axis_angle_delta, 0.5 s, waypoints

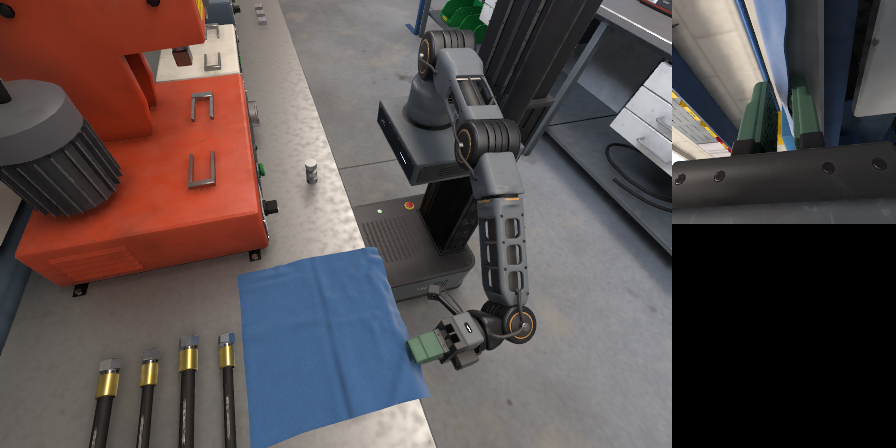R 349 614 -2, 100 7 0, 0 0 -100, 16. Camera 525 728 578, -15 -58 -80, -97 24 1

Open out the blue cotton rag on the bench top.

position: 0.0 0.0 0.2; rotation: 0.18 -0.23 0.96 0.2; gripper: 0.0
